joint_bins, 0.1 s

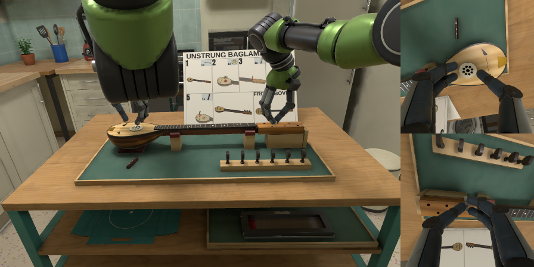R joints -26 28 63 -31 -98 -81, 589 -12 998, -4 14 -99, -24 96 14, 1, tips 0 -10 145, 12 8 147, -12 8 147. L joints 14 20 77 -33 -74 -122, 599 411 1005, 0 0 -100, 35 94 0, 34, tips 0 26 145, 12 -25 146, -12 -25 147. Torso joints 829. Base. Camera -102 162 1289, 90 6 -44, 4 -100 -5

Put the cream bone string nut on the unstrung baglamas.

127 132 121 129 129 135 0 128 128 128 128 128 128 128 128 128 128 128 128 128 128 128 68 128 128 128 128 128 128 128 128 128 128 128 128 128
